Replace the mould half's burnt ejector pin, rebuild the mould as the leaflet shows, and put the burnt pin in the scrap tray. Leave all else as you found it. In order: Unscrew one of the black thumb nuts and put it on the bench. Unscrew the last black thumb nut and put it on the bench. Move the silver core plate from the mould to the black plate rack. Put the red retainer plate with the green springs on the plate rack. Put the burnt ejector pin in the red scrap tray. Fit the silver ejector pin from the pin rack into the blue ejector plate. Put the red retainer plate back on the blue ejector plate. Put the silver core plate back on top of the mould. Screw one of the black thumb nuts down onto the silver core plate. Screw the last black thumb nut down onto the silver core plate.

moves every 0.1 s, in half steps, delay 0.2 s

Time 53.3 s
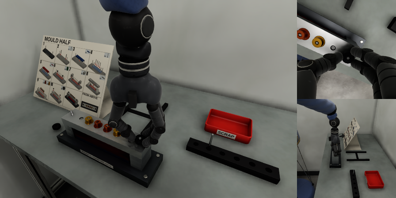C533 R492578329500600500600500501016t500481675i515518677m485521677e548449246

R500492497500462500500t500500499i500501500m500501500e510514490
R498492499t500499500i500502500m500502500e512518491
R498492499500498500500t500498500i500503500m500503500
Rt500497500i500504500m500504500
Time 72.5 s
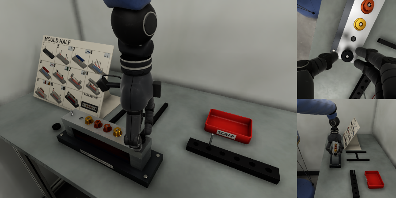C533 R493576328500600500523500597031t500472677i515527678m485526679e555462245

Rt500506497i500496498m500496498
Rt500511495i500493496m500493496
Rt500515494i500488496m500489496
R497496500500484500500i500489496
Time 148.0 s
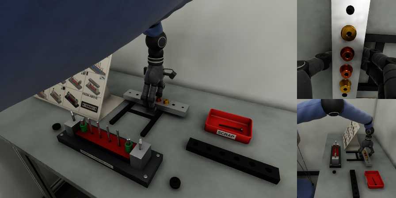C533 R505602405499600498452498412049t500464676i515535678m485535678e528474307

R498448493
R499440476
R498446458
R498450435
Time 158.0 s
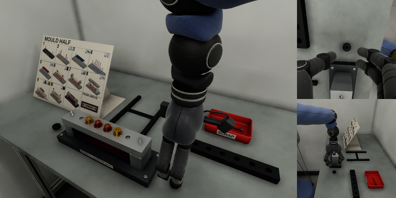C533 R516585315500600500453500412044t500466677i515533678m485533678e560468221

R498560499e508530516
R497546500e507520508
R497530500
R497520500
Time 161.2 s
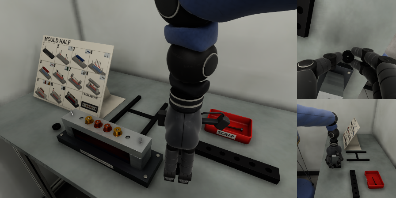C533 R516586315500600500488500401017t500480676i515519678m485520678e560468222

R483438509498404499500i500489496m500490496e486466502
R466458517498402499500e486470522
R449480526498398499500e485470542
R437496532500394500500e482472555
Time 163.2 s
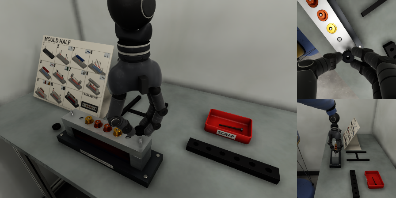C533 R493570329500600500590500544016t500480676i515519678m485520678e548448242

R497506498500490500500t500512496i500490497
R498508499500496500500
R498510499
R497508500
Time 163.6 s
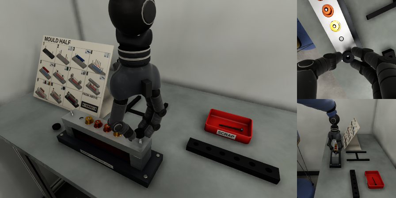C533 R493572328500600500583501556016t500480676i515519678m485520678e548449243

R496508499
R496508499t500509497i500492497m500493498
R497510498
R498510499
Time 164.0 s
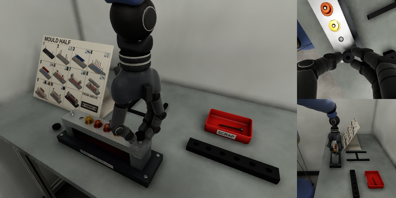C533 R493575328500600500583501556016t500481676i515519678m485520678e549450244

R497508500t500509496
Rt500510496
Rt500512495i500491497m500492497
R497498500t500514495i500490497m500490497
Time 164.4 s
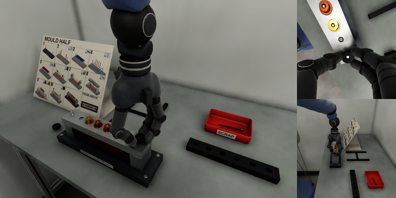C533 R493577328500600500583500556016t500480676i515519678m485519678e550451245

hold
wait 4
R496498502500540500500
R496498502500580500500e506510499
R496498502500598500500
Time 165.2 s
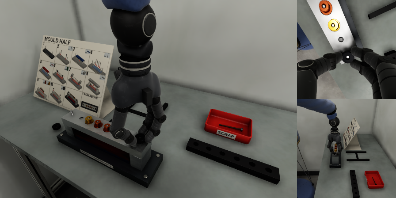C533 R493577328500600500584500554016t500480676i515519678m485519678e550451245

R496498502500600500500
R499498502500600500500e507512498
R499498502500598500500
R499498502500598500500
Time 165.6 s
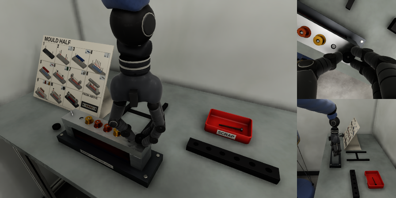C533 R493577329500600500599500486016t500481676i515519678m485519678e551453245

R499498502500598500500e507514498
R500498500500600500500
R500498500500600500500e505510497
R500498500500598500500
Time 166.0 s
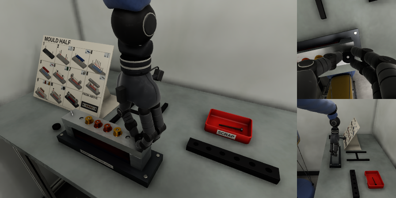C533 R493577329500600500565500424016t500480676i515519678m485519678e551455245

R500498500500598500500
R498498499500600500500e505512497
R498498499500600500500
R498498499500598500500e504508495
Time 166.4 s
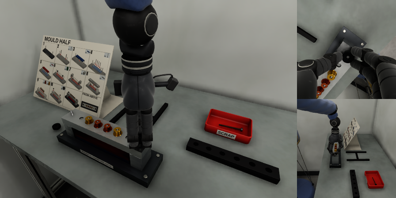C533 R493577329499600500497500400016t500481676i515519678m485519678e553457245

R498498499500598500500
R497498498498598499500
R497496498498598499500e507512498
R497496498500600500500
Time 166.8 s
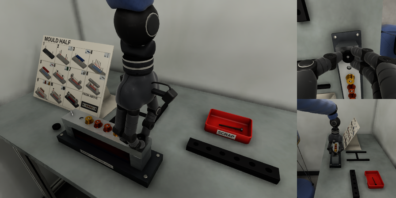C533 R494577329500600500431500427016t500480676i515519678m485519678e553458245

R495498496501600498500e508510493
R495498496500598500500
R497498498500598500500e505510497
R497498498500600500500
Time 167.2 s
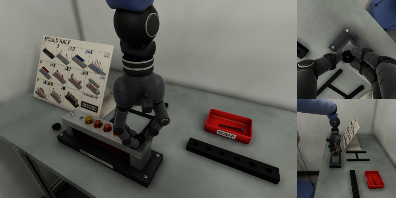C533 R494577329500600500400500492016t500480676i515519678m485519678e554460244

R494498498500600500500e504508495
R496498499500598500500
R496496499500596500500
R496496499500596500500e505512497
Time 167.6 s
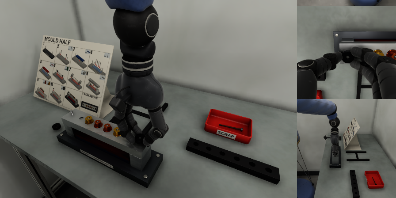C533 R494577328500600500420500560016t500480677i515518678m485519678e555461244

R494496501500596500500
R494496501500594500500e504508498
R494498501500594500500
R494496501500596500500e504508498
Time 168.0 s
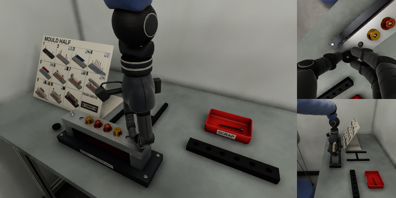C533 R494577328500600500478500598016t500480677i515518678m485519678e555462244

R494496501500586500500t500509497i500494498m500494498
R494496501501552498500t500502499i500498499m500498499
R497494500501520498500t500499500i500501500m500501500
R497494500500504500500t500498500i500502500m500502500
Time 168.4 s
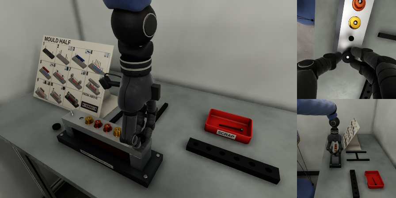C533 R493577328500600500541500591016t500480677i515518678m485519678e556463245

Rt500497500i500504500m500503500
Rt500495500i500506500m500505500
Rt500491500i500510500m500510500
Ri500507500m500507500
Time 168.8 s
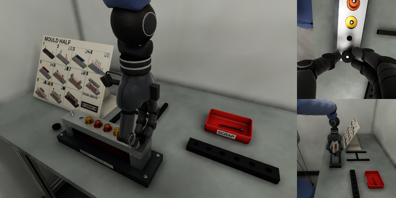C533 R493576328500600500544500590023t500476677i515521678m485522678e556464245

R497498498500478500500t500496500
R498498499500442500500e499498494
R498496499500414500500
R500496500500404500500e499496494
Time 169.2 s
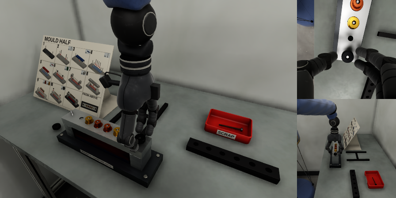C533 R493576328500600500533500594038t500469677i515529678m485529678e556464245

R500496500500406500500
R500496500500406500500e501500496
R498498499500406500500
R498498499501406498500e498496496
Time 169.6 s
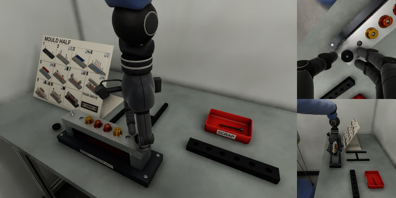C533 R494576328500600500466500594038t500469677i515529678m485530678e555462244

R500498500501406498500
R499496502500404500500e498494496
R499498502500404500500
R499498502500402500500
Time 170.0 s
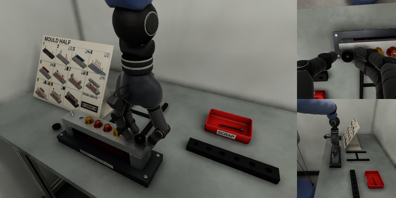C533 R494576328500600500413500550038t500469677i515529678m485530678e555461244

R497498500500402500500e498498499
R496498502500402500500
R496496502501402498500e497494500
R496496502501402498500
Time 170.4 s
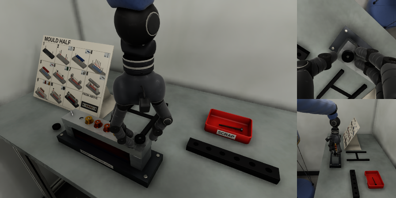C533 R494576329500600500402500480038t500469677i515529678m485530678e554460244

R494496501500400500500e498496499
R494498501500400500500
R496496502500402500500e497494498
R496498499500402500500
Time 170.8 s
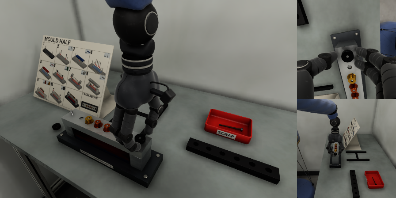C533 R493576329500600500440500420038t500469677i515529678m485530678e553458245

R496498499500402500500e498496499
R494498498500402500500
R496496499500402500500e500498497
R494498498500402500500e498496496
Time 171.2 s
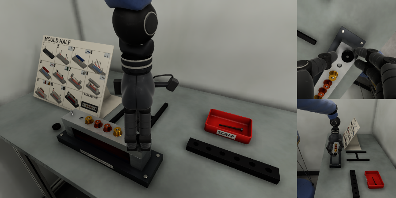C533 R493576329500600500499500400038t500469677i515529678m485530678e552456245

R496498499500402500500
R497496498500400500500e499496494
R497496498502400501500
R495498496502402501500e501496493
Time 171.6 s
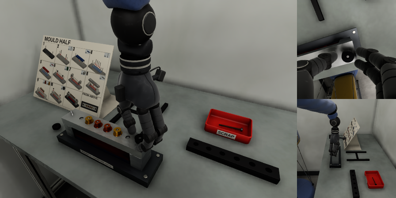C533 R493576329500600499573500431038t500469677i515529678m485530678e551455246

R495498496500402500500
R496496499501402498500e497494498
R497498498500402500500
R498496496500402500500e501498493
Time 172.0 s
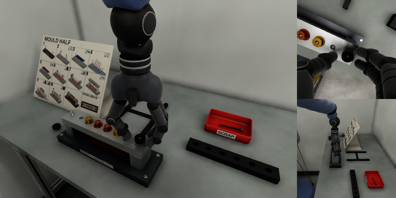C533 R493576329500600500600500497038t500469677i515529678m485530678e550453245

R500496497500414500500t500507500i500494500m500494500
R498500499500448500500t500513500i500488500m500488500
R497504498500480500500t500513500i500488500m500488500
Ri500488500m500488500
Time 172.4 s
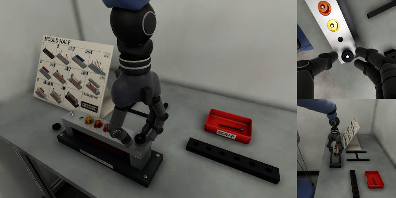C533 R493576328500600500581500558032t500472677i515527678m485527678e550451245

Rt500503498i500499499m500499499
Rt500509496i500495497m500496497
Rt500514493i500491495m500492495
Rt500514494m500490496
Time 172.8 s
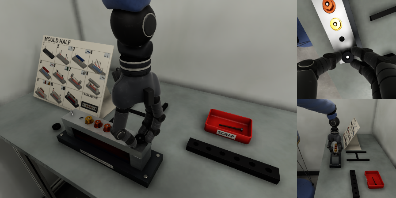C533 R493577328500600500579500562019t500479677i515520679m485520679e550452245

R498496499500502500500t500515494i500489496m500489496
R498496499500528500500e501502496
R497496500500566500500
R497496500501592498500e504508498
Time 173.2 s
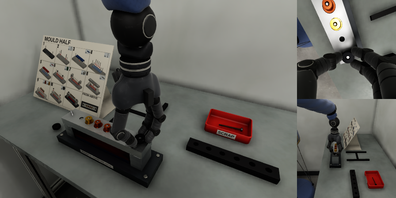C533 R493577328500600500580501559016t500480676i515519678m485520677e550452245

R497496500500600500500
R497496500500600500500e506510499
R499496502500600500500
R499496502500598500500
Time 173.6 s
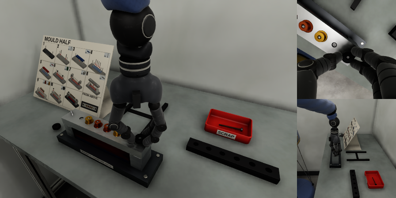C533 R493577328499600500600501498016t500480676i515519678m485519677e551453245

R500496500500598500500e504512498
R500496500500600500500
R498496499500600500500e504510498
R498496499500598500500
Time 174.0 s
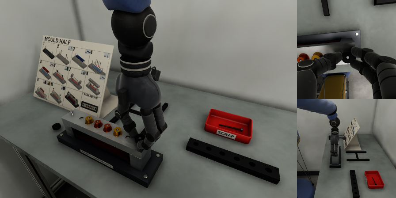C533 R493577329500600500574500432016t500480676i515519678m485519677e551455245

R498496499498598499500e506510499
R498496499498600499500
R498496499500600500500e505510497
R500496497500598500500
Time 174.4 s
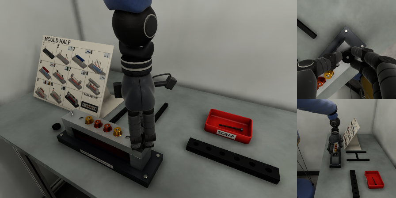C533 R493577329500600500510500400016t500480676i515519678m485519677e552456245

R498496496500598500500e507510495
R497496498500598500500
R497496498500598500500e505510497
R498496496500598500500
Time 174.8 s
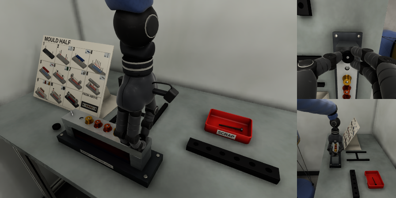C533 R494577329500600500441500419016t500480676i515519678m485519677e553458245

R497496498500600500500e504508495
R497496498500600500500
R497496498500598500500
R495496496500598500500e507512495
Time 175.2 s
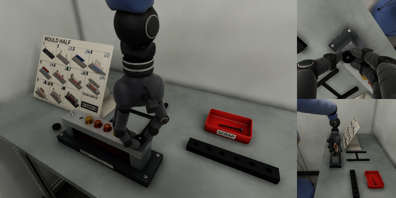C533 R494577329500600500402500479016t500480676i515519678m485519677e554459244

R495496496500600500500
R494496498500600500500e505508497
R494496498500598500500
R494496498500598500500e505510497
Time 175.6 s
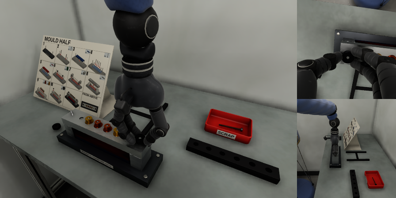C533 R494577328500600500413500550016t500480676i515519678m485519677e555461244

R496496499500598500500
R496496499500596500500e505512497
R496496499500596500500
R494496501500596500500e505508497
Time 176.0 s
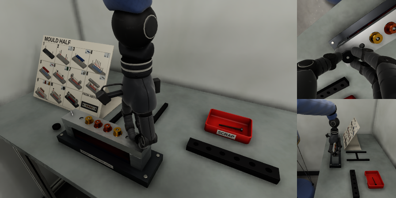C533 R494577328500600500468500595016t500480676i515519678m485519677e555462245

R494496501500596500500t500514495m500490497
R496494499500574500500t500507498i500495499m500495499e502504494
R497490500500538500500t500499500i500501500m500501500
Rt500498500i500502500m500501500
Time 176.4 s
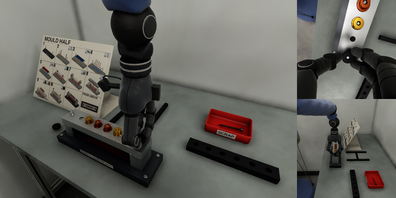C533 R493577328500600499536500593016t500480676i515519678m485519677e556464245

R498492499t500498499i500503499m500503499
Rt500497499i500504499m500504499
Rt500491500i500508500m500509500
Rm500507501
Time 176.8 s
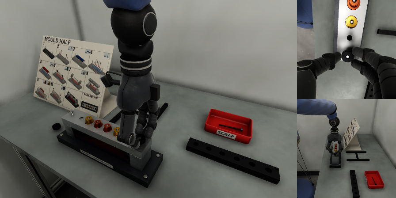C533 R493576328500600500544500590022t500477676i515522678m485522677e555463245

R497498500500494500500
R497498500500460500500t500498500
R498496499501424498500m500501500e501500496
R498496499501408498500i500501500
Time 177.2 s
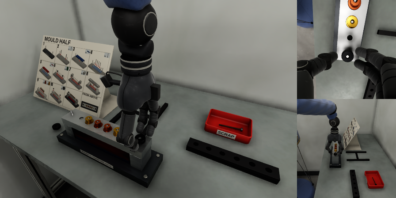C533 R493576328500600500540500592037t500469677i515529678m485529678e555463245

R500496500500406500500e501500496
R500498500500404500500
R500498500500402500500e499496494
R498498499500402500500
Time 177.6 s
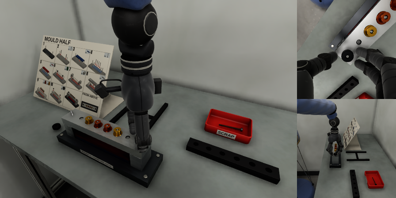C533 R494576328500600500474500597038t500469677i515529678m485530678e555462244

R497496500500402500500e497494498
R499496502500402500500
R499496502501402498500
R499498502501402498500e498498499
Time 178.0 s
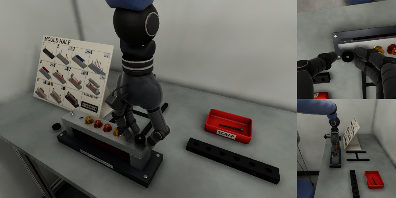C533 R494576329500600500416500555038t500469677i515530678m485530678e555461244

R498496503498402499500
R496496502498402499500e496492502
R494498501500402500500
R496498499500402500500e501498496
